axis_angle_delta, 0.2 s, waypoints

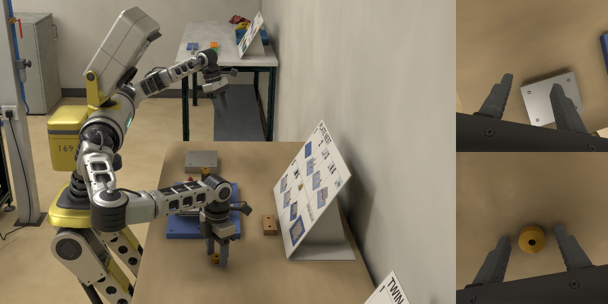R 393 -361 19, 0 0 -100, 53 -85 0, 58. L 415 317 201, 30 -17 -94, -48 -88 0, 50. Base. Camera 393 -1592 869, 2 92 -40, 100 -2 1

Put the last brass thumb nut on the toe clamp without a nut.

right position: 0.0 0.0 0.0; rotation: 0.88 -0.47 -0.04 0.5; gripper: 2.0
left position: 0.0 0.0 0.0
base: 0.0 0.0 0.0
